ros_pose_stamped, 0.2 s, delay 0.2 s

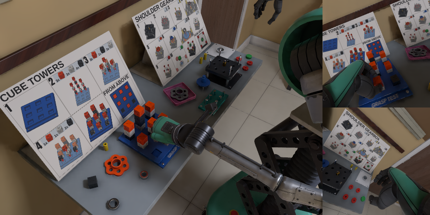R 431 -172 1034, 9 2 -100, 97 22 10, 40, tips 15 19 124, 21 74 125, 4 74 125, -12 75 122, -27 77 109. L 289 407 856, 29 -23 -93, -91 -37 -19, 11, tips 16 -29 124, 15 -64 125, 7 -45 63, -11 -43 56, -22 -42 51. Camera -134 738 1519, 57 -41 -71, -58 -82 1
right_pose: {position: {x: 0.4311, y: -0.1717, z: 1.0339}, orientation: {x: 0.622, y: 0.781, z: 0.036, w: 0.032}}
right_gripper: {position: 0.0399}
right_thumb: {thumb_x: 0.0149, thumb_y: 0.0194, thumb_z: 0.1240}
right_index: {index_x: 0.0210, index_y: 0.0743, index_z: 0.1253}
right_middle: {middle_x: 0.0040, middle_y: 0.0743, middle_z: 0.1251}
right_ring: {ring_x: -0.0124, ring_y: 0.0754, ring_z: 0.1217}
right_little: {little_x: -0.0273, little_y: 0.0769, little_z: 0.1091}
left_pose: {position: {x: 0.2892, y: 0.4073, z: 0.8562}, orientation: {x: 0.805, y: -0.562, z: 0.189, w: 0.014}}
left_gripper: {position: 0.0109}
left_thumb: {thumb_x: 0.0156, thumb_y: -0.0289, thumb_z: 0.1240}
left_index: {index_x: 0.0153, index_y: -0.0644, index_z: 0.1250}
left_middle: {middle_x: 0.0067, middle_y: -0.0452, middle_z: 0.0627}
left_ring: {ring_x: -0.0105, ring_y: -0.0431, ring_z: 0.0558}
left_little: {little_x: -0.0220, little_y: -0.0420, little_z: 0.0510}

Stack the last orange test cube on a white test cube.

right_pose: {position: {x: 0.4310, y: -0.1718, z: 1.0339}, orientation: {x: 0.622, y: 0.782, z: 0.036, w: 0.032}}
right_gripper: {position: 0.0403}
right_thumb: {thumb_x: 0.0153, thumb_y: 0.0189, thumb_z: 0.1238}
right_index: {index_x: 0.0210, index_y: 0.0745, index_z: 0.1253}
right_middle: {middle_x: 0.0041, middle_y: 0.0745, middle_z: 0.1252}
right_ring: {ring_x: -0.0124, ring_y: 0.0752, ring_z: 0.1217}
right_little: {little_x: -0.0272, little_y: 0.0767, little_z: 0.1091}
left_pose: {position: {x: 0.2896, y: 0.4073, z: 0.8517}, orientation: {x: 0.807, y: -0.559, z: 0.188, w: 0.013}}
left_gripper: {position: 0.0000}
left_thumb: {thumb_x: 0.0162, thumb_y: -0.0349, thumb_z: 0.1225}
left_index: {index_x: 0.0158, index_y: -0.0584, index_z: 0.1235}
left_middle: {middle_x: 0.0067, middle_y: -0.0453, middle_z: 0.0628}
left_ring: {ring_x: -0.0103, ring_y: -0.0425, ring_z: 0.0558}
left_little: {little_x: -0.0214, little_y: -0.0415, little_z: 0.0511}
